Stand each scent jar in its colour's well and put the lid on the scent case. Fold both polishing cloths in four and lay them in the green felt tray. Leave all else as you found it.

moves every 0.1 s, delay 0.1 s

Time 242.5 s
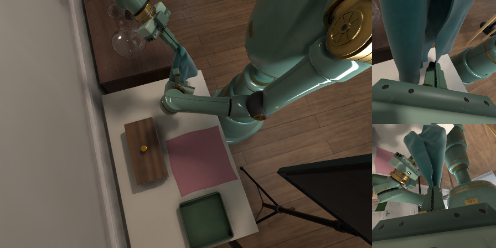C574 R494649362560575472542500591003e515591423 L502699353518569570597500475002e564651307

R495503501502510503500 L498490484493491501500
R494503501503510503500 L498490482492490501500
R494503501502510503500 L498489483492490501500
R494503501502511503500 L498489483492490500500
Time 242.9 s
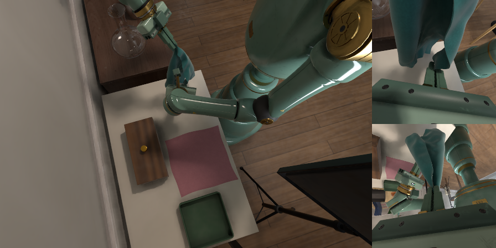C574 R492650362553578467554499584003e514591429 L501695346508577563599499488002e569652303

R494503501502511503500 L498489483493490500500
R494503501502511503500 L498490483493490501500e508501495
R494503501502511503500 L497489483492490501500e507501496
R495503501502510503500 L498488484492491502500e506500495
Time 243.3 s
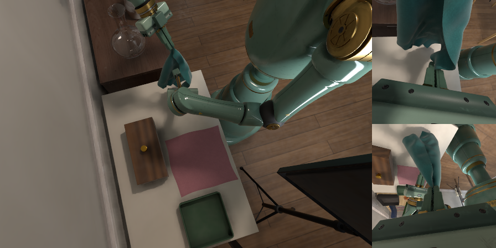C574 R489652362544581461567499574003e514592435 L500691339498584555600499504002e572652299

R495503501502510503500 L498486485492492504500
R494504501502511503500 L497484486492493506500
R494505501502511503500 L497483487492493507500
R495506502503510504500 L497482487492494507500
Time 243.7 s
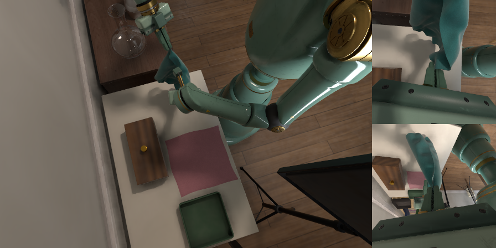C574 R486654363534584458578500562003e514593440 L498684332486589543598508516002e576652297

R495506502503510504500 L498482487492494507500
R495506501503510504500 L498482487492494507500e506500500
R495507501503510504500 L497482487491493507500
R495508501503510504500 L497482487491493507500
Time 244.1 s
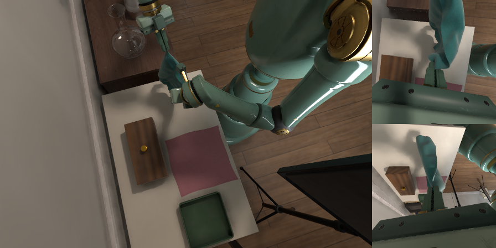C574 R484657363522588458587502549003e515593443 L497676326473591530595520523002e578652296

R494507501502510504500 L497482486492494507500
R494507501502510504500 L497482486492494508500
R495507501503510503500 L497483487492493508500
R496506501503509503500 L497484488492494506500
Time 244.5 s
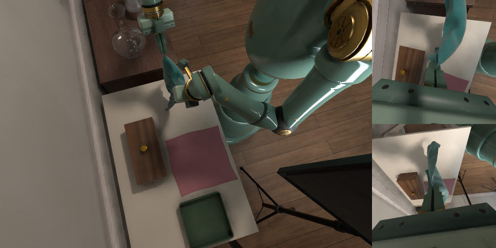C574 R481660364511590459593505536003e515594445 L496669320460591515589534529002e580652295

R496505501502508503500 L498486490493495505500
R496504501502507503500 L498489492495496505500
R498503501501505502500 L499492494497497504500
R499501500 L500495497498499502500
